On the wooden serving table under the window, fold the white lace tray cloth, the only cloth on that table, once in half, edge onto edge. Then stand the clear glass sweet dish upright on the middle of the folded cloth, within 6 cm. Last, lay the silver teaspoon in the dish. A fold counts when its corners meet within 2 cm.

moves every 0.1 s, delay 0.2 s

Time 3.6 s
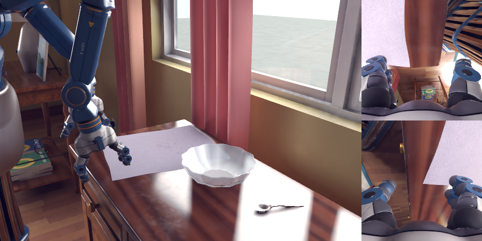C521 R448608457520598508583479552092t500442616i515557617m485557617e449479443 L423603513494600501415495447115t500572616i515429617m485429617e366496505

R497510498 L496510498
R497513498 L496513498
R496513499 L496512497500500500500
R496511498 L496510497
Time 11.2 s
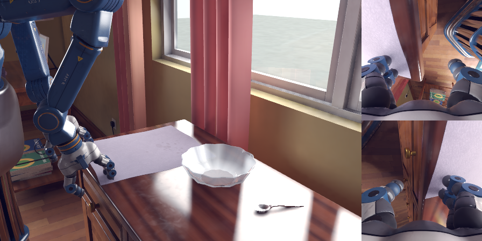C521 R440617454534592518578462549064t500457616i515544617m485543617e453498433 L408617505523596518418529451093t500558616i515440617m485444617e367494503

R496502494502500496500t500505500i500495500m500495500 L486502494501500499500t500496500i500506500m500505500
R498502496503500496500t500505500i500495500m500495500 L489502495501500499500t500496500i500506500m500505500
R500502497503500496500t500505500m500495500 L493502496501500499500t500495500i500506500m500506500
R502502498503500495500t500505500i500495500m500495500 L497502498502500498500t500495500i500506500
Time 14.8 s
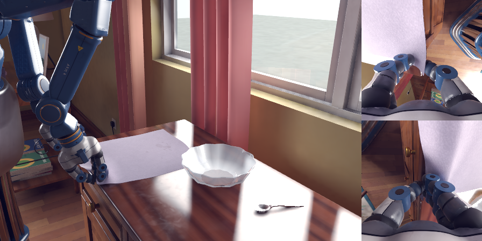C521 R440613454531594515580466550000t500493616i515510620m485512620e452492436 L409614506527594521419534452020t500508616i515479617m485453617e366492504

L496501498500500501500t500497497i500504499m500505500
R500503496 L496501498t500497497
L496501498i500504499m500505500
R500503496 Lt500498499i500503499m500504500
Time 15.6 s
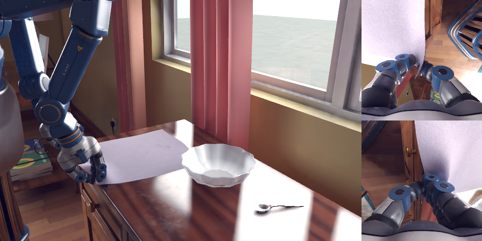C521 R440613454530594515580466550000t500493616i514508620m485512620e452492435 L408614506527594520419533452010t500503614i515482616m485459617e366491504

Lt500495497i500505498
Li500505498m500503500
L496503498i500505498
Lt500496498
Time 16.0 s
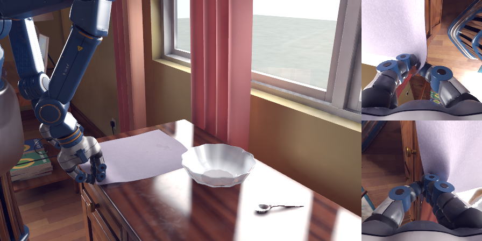C521 R440613454530594515580466550000t500493616i514508620m485512620e452492436 L408614505527594520419533452005t500501613i515484616m485463616e366492504

Li500505498m500501500
Lt500496498i500506498m500501500
hold
Lm500502500
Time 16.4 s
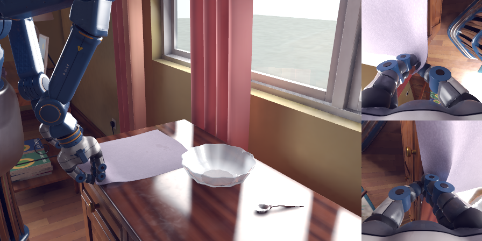C521 R440613454530594515580466550000t500493616i514508620m485512620e452492436 L408614505527594520419533452004t500500613i515484617m485464617e366492504

R501501497500500501500 L497500499500500501500
R501499497499500502500 L497498499499500502500
R502497497499500502500 L496496498499500503500i500506498
R502494497498500503500 L496494498498500503500i500507497
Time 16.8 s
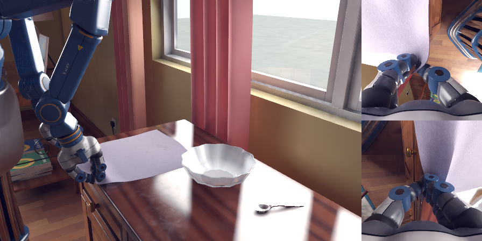C521 R440613454529595515580468550000t500494615i514507619m485511619e452490436 L408613506526595520419532451002t500499613i515484617m485465617e365491504

R503490498497500505500 L497490498497500504500
R504486498497500507500m500493497 L499485499496499504500
R504483498496500509500 L501480500495499505500m500501499
R503480493495501511500 L501478500495499507500
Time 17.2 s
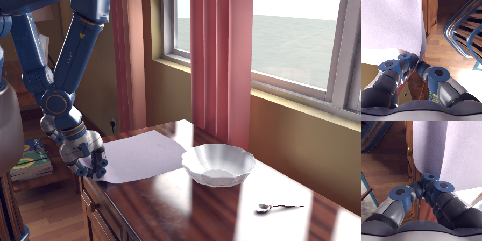C521 R441608454522597511582475551000t500495615i515507619m484510619e449482439 L409608506521597515417526450001t500499613i516486617m485466617e364485502

R502481489495502510500 L500480500495499506500
R500486486495503508500 L499484499495499505500
R499493484 L499492498
R498499483498504502500
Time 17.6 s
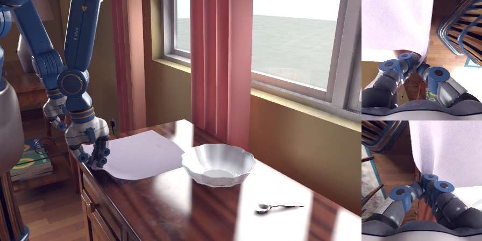C521 R442599455509600504585490552000t500495615i515507619m484509619e444469443 L410599507513599508416515448000t500499613i516486617m485467616e359482512

R497502481 L499501496
hold
hold
hold
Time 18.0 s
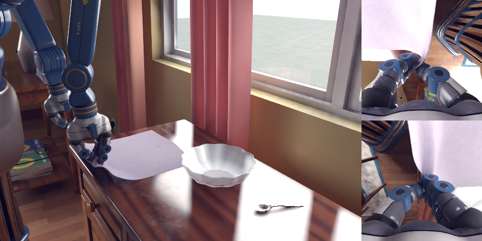C521 R443599455508600504585491552000t500495615i515507619m484509619e443468444 L410598507512599507416514448000t500499612i516486617m485467616e359482513

R496502482
R496502483 L499501497
hold
hold
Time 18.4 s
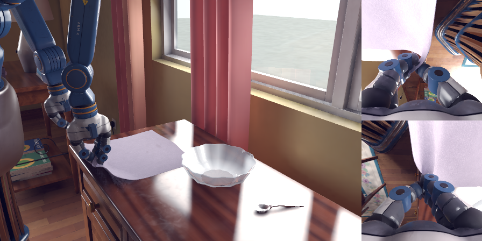C521 R443599455508600504585491552000t500495615i515507619m484509619e443468444 L410598507512599507416514448000t500499612i516486617m485467616e359482513

hold
hold
hold
hold
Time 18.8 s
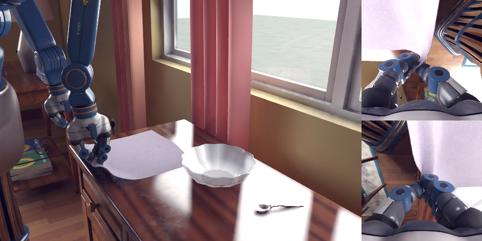C521 R442599455508600504585492552000t500495615i515507619m484509619e443468444 L410598507512599507416514448000t500499612i517486617m485467616e359482513

hold
hold
hold
hold
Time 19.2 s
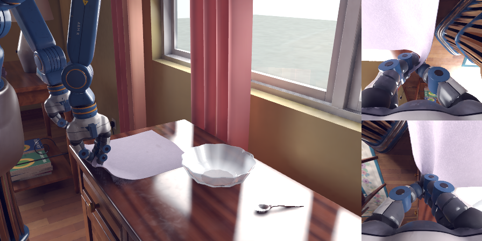C521 R442599455508600504585492552000t500495615i515507619m484509619e443468444 L410598507512599507416514448000t500499612i517486617m485467616e359482513

R497495479498505502500 L499494498
R496486474497506503500 L499485498500500501500
R494476467496509503500 L499476498
R493469463496511504500 L500469499499501502500
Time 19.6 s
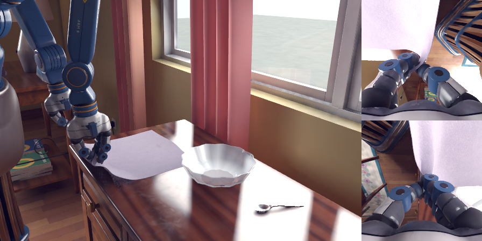C521 R443595455506600503585493552000t500495615i515507619m484509619e441464444 L411595507511599507416513448000t500499612i517486617m485467616e357480514

R496461467497510505500 L501461499499501502500
R496454462495506506500 L501455499499500502500
R496452468496501506500e459464523 L500452499499500502500
R501453495502492504500e460470522 L501452498499500502500
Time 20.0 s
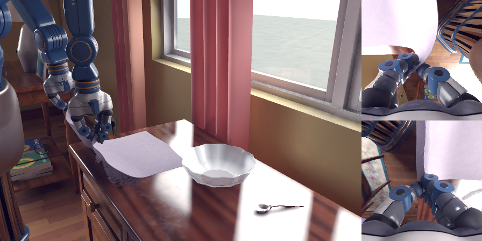C521 R444579456501600499583500555000t500495614i515507619m484509619e426448447 L411578508509599506415510448000t500499612i517486617m485467616e351471517

R501452488502487502500 L501453499499500502500
R501451490 L501452498
R501452492503490499500 L500452497
R502453491502492498500 L500453497
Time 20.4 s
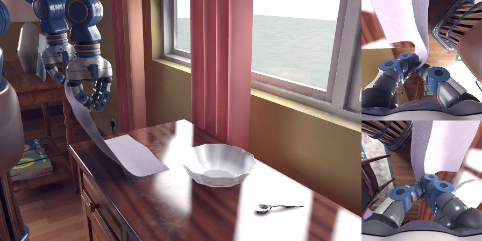C521 R444557457499600500585501552000t500495614i515507619m484509619e404435449 L412557508506600504415508448000t500499612i517486617m485467616e343462518

R502458492501495498500 L501458498e488502518
R502463493501496498500 L501463498
R502469493501497498500 L500470498
R502475493 L501475497
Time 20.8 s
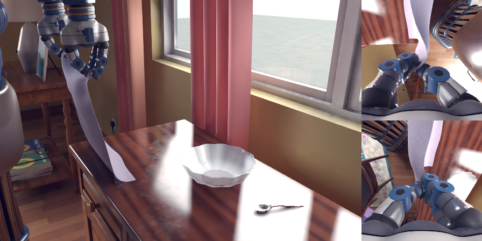C521 R445538456504600503585495553000t500495614i515507619m484509619e384431446 L412538508506600504415507448000t500499612i517486616m485467616e336456517

R502482494500498499500 L501482497
R502488495 L501487498
R501494495 L500494498
hold
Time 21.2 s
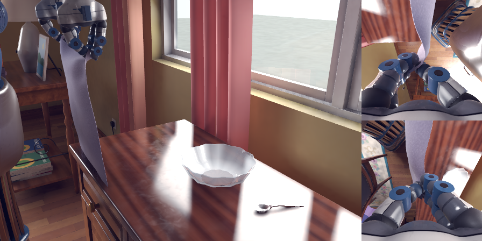C521 R445529456506600504585493553000t500495614i515507619m484509619e376430444 L412529508506600504415508448000t500499612i517486616m485467616e334453515

hold
hold
hold
hold
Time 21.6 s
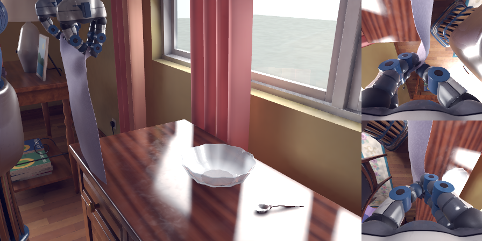C521 R445528456506600504585493553000t500495614i515507619m484509619e375430444 L413528508506600504415507448000t500499612i517487616m485467616e334453515

L500500497
hold
hold
L499501497
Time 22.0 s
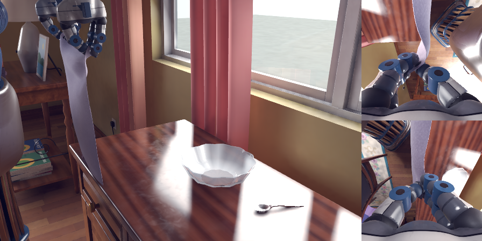C521 R445528456506600504585493553000t500495614i515507619m484509619e375430444 L413528508506600504415507448000t500499612i517487616m485467616e334453515

hold
hold
hold
hold
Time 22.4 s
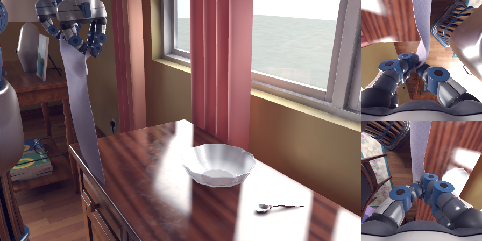C521 R445528456506600504585493553000t500495614i515507619m484509619e375430444 L413528508506600504415507448000t500499612i517487616m485467616e334453515

hold
hold
hold
hold
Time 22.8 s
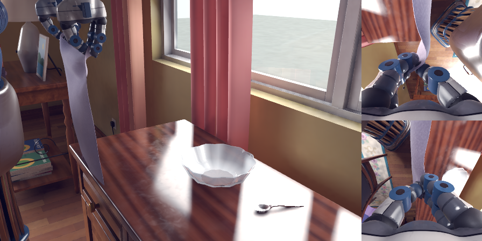C521 R445528456506600504585493553000t500495614i515507619m484509619e375430444 L413528508506600504415507448000t500499612i517487616m485467616e334453515

R509500500500498499500 L507500502
R518501506501498499500 L516501507501500499500
R526506512501497498500 L525506513502500498500
R531512515501496497500 L531512517502500497500
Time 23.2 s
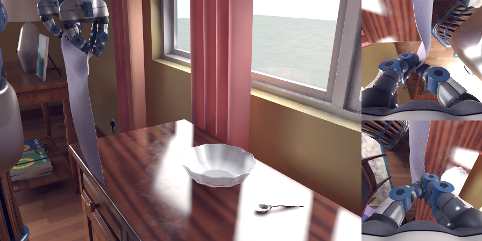C521 R448528458507600505585492552000t500495614i515507619m484509619e378430445 L416528510507600504415508448000t500499612i517487616m485467616e337455515

R531519515502495496500 L530519517502500496500
R529526514502494496500 L527525515502500495500
R526530512501493497500 L526529513503500495500
R525532510501491497500 L525531513504500494500
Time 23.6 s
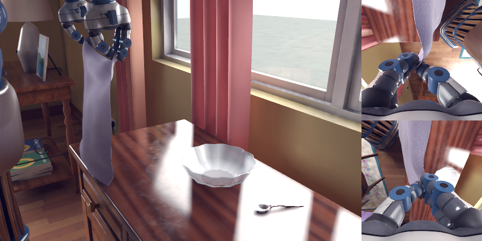C521 R462536466512599507584486552000t500495614i515507619m484509619e393432447 L429536518512599507416514448000t500499612i517487616m485467616e345463515

R525532511502492497500 L523532512505500493500
R524533512502492497500 L522532512505500492500e517542516
R523534511502492497500 L522532512505500491500e516544516
R523534510501492497500 L522532512506500491500e515544514
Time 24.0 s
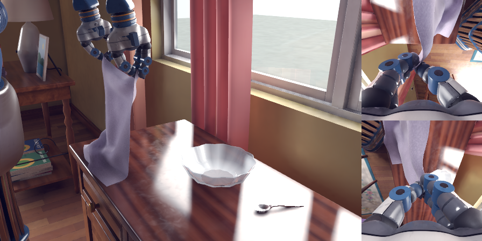C521 R473549473516598510584481551000t500495614i515507619m483509619e410438452 L440549525521597513417524449000t500499612i517487616m485467616e352473515

R523535499500494497500 L522532510506500491500
R524536490500499497500e543531514 L521532510506500491500
R524537490501502498500 L520532510506500491500
R522537486501504498500 L519532509505500491500
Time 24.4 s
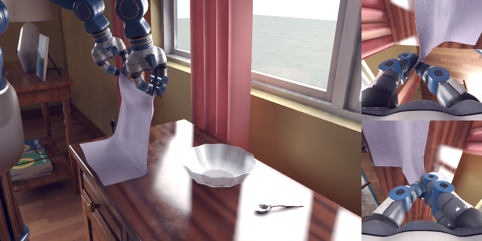C521 R483563479520597511584477550000t500495614i515507619m483509619e425447453 L451563531533592521421538452000t500499612i517487616m485467616e358483514

R514538481 L511533504
R503539474 L500535498501500499500
R489538464499506501500 L487533490498501504500
R479536456498506502500 L477531483495501508500
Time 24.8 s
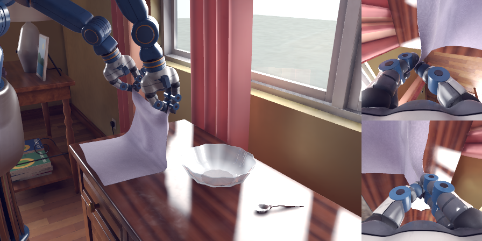C521 R489578484522597513582474551000t500495614i515507619m483509619e437458454 L457578535538589524424546453000t500499612i517487616m485467616e363495512

R473536453498506503500 L472530481494500510500
R473535454497506504500 L473529480494500510500
R477531459 L476525482495500509500
R481526463498505503500 L480521486496500507500
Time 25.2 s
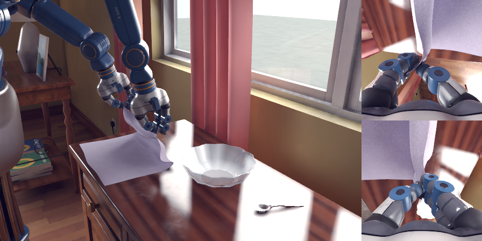C521 R480592478520597512583477551000t500495614i515507619m483509619e443465451 L447592529526595516419531450000t500499612i517487616m485467616e363500514

R484520465 L485515489497500505500
R488514469 L490509491498500503500
R493509472 L493504494499500502500
R496506474
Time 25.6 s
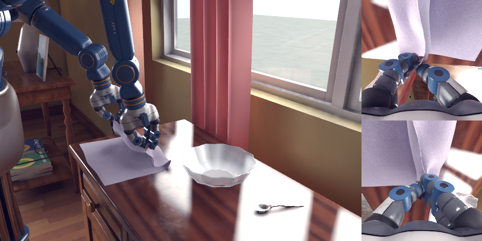C521 R474599474518598511583479551000t500495614i515507619m483509619e445470450 L441599525518598511417521449000t500499612i517487616m485467616e364503515

R497504475499504501500
R498504476
hold
hold
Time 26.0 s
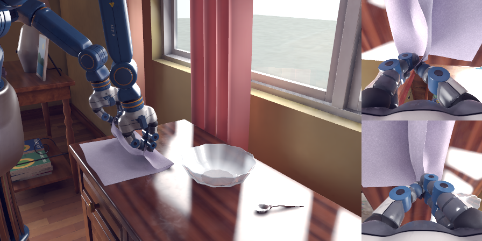C521 R473599474518598511583479551000t500495614i515507619m483509619e446471449 L441600525517598511417520448000t500499612i517487616m485467616e364504515

hold
L498499497
L498499498
hold
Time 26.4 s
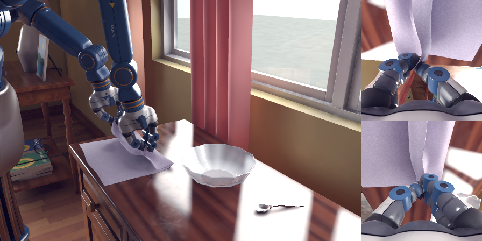C521 R473599474518598511583479551000t500495614i515507619m483509619e446471449 L441599525517598511417520448000t500499612i517487616m485467616e364504515

hold
hold
hold
R492506472 L493502494
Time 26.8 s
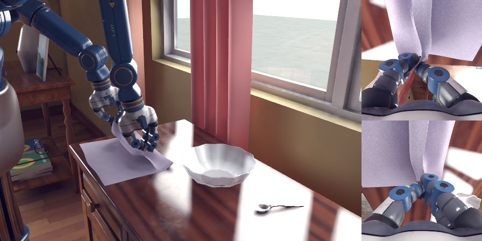C521 R473599474518598511583479551000t500495614i515507619m483509619e446471449 L441600526517598511417520448000t500499612i517487616m485467616e364504515

R486509468 L487504491501501499500
R479511465499505501500 L482507487501502499500
R475513464 L479510484500503500500e491512519
R473514465499505501500 L476512483500503500500e491510519
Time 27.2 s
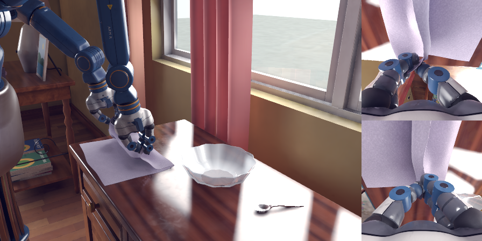C521 R469601470518598511584479551000t500495614i515507619m483509619e446472446 L437601523518598511416521449000t500499612i517487616m485467616e363500515

R472514467 L476511484e492508517
R473514470499504501500 L476511483501502500500e493509516
R474513473i500496498 L476511483
R478511478 L479510486500502500500
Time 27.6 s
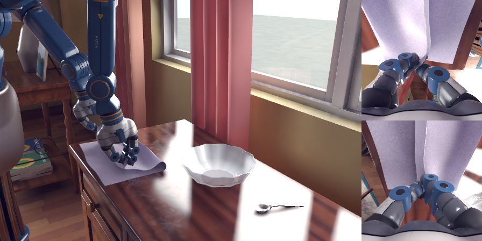C521 R458606462518598510585479548000t500495614i515507619m483509619e447476441 L427606517518598510415521452000t500499612i517487616m485467616e362496515

R481509483 L482509487500502500500
R486507487500501500500 L486507490
R491506489 L490504493
R495504493 L494502495
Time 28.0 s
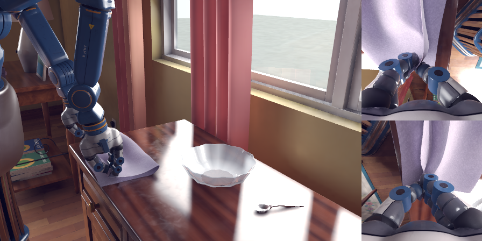C521 R450609457519598510586479546000t500496614i516506619m483509619e448480437 L420610513518598510413521454000t500499612i517487616m485467616e363494512

hold
R500502497
hold
hold
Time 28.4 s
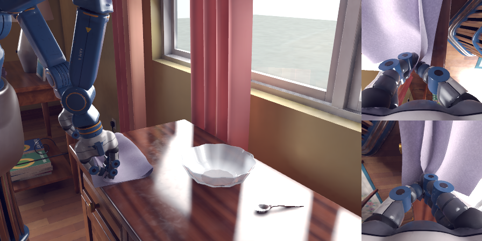C521 R449610456519598510586479546000t500496614i516506619m483509619e448481436 L419610512518598510414521454000t500499612i517487616m485467616e363493511

hold
R500502496
hold
R501503496
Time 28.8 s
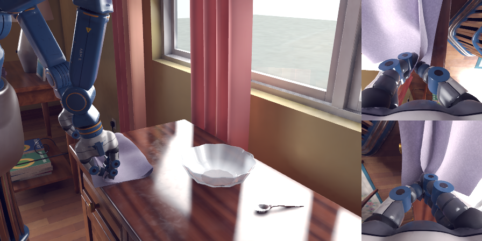C521 R449610455518598510586479546000t500496614i516506619m483509619e448481436 L419610512518598510414521454000t500499612i517487616m485467616e363493511

hold
R500502496
hold
hold
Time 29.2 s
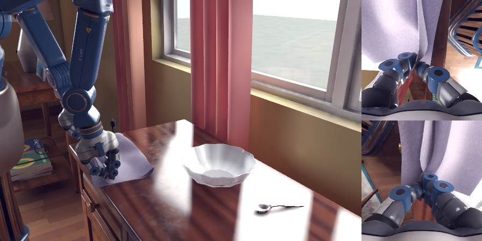C521 R449610455518598510586479546000t500496614i516506619m483509619e448481436 L419610512518598510414521454000t500499612i518487616m485467616e363493511

hold
R503498498500500501500 L500496498
R507493498 L503490500
R510488498499500501500 L506484503500499501500
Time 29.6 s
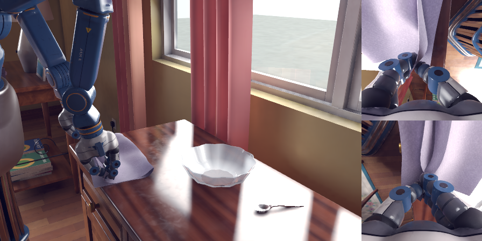C521 R449610455518598510586479546000t500496614i516506619m483509619e448480436 L420610513518598510414521454000t500499612i517487616m485467616e363493511

R512483496498501502500 L509480504500498501500
R516476492498502502500 L513472506500497501500
R518471485497503503500 L516466508500497501500
R518468477497506503500 L517463509500498501500
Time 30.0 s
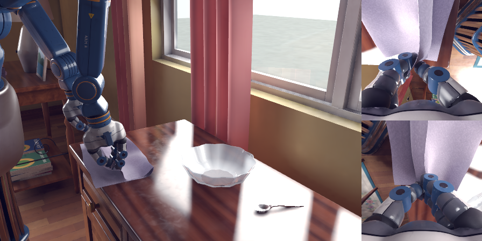C521 R456601459516598509586481548000t500496614i516506619m483509619e444471440 L424600516517598510415519452000t500499612i517487616m485467616e361490515

R519467480499507502500 L518463510500498500500
R519466480499507501500 L518463509500499500500
R518465476 L518463508
R518465476499507501500 L518463509
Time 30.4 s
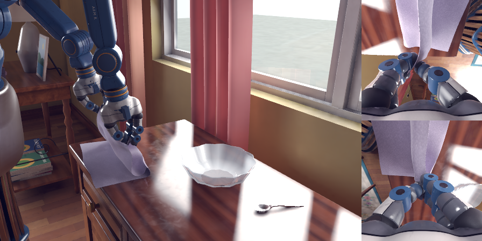C521 R466586465515599508584483551000t500496614i516506619m483509619e435458444 L433584521516598510416518449000t500499612i517487616m485467616e358486517

R518466473498503501500 L518464509501500498500
R520466484499500501500 L519464509502500496500
R522465497501497500500 L520464510504500495500
R523466503501495499500 L521465510505500493500e504519506
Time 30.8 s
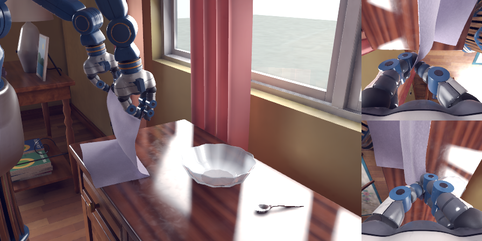C521 R475569472515599508583483552000t500496614i516506619m483509619e427449449 L442568526518598511416521449000t500499612i517487616m485467616e358484516

R524469507501494499500 L521469510506500490500e505519508
R525480509501495498500 L522483513508500488500e505523508
R526494514502496497500 L524499512509500487500
R523516511503497498500 L520519509508500488500
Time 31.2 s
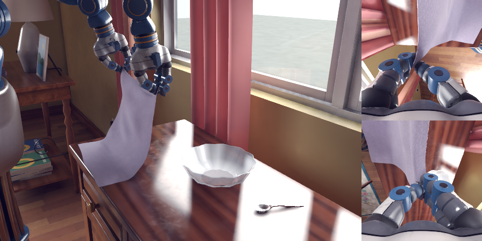C521 R486556477517598510584480550000t500496614i516506619m483509619e423445451 L452555532531593519420536452000t500499612i517487616m485467616e358482514

R518535502502499498500 L515534506506500490500
R513544495502501497500 L510541503505500491500
R509545493502501497500 L505542500504499493500
R498544481500503500500 L494541493501500499500
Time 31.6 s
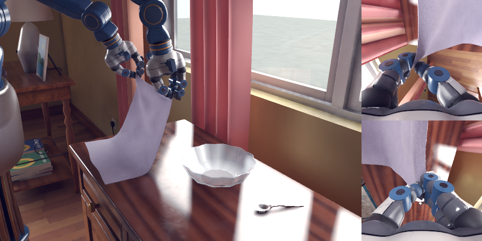C521 R495568482521597512583476550000t500496614i516506619m483509619e433454452 L460567537544586527427552455000t500499612i517487616m485467616e362489512

R486543470499504502500 L483539486497501505500
R479541465498504503500 L477536483495500509500
R476538465498504503500 L475534482494500510500
R478533467498503503500 L477529483494500510500
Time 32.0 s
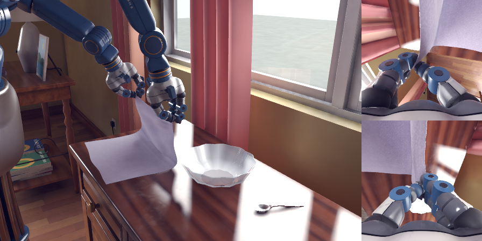C521 R491585480520597512583476550000t500496614i516506619m483509619e442464451 L456584535539589524424546454000t500499612i517487616m485467616e364497512

R482528469 L481523486495500508500
R486521472498504502500 L485517489497500505500
R490515475 L489511491498500503500
R494509478499503502500 L493505493499500502500
